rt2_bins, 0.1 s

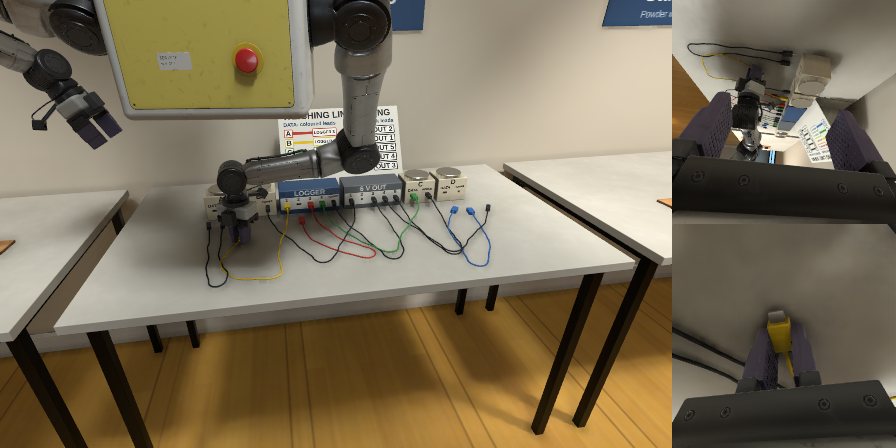R 196 76 754, 0 0 -100, -35 -94 0, 17. L 223 384 1029, 8 -46 -88, 99 17 0, 94. Base. Camera -706 -210 1270, 88 3 -47, 2 -100 -2

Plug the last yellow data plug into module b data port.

0 128 128 129 128 128 128 255 128 128 128 128 128 128 0 128 128 128
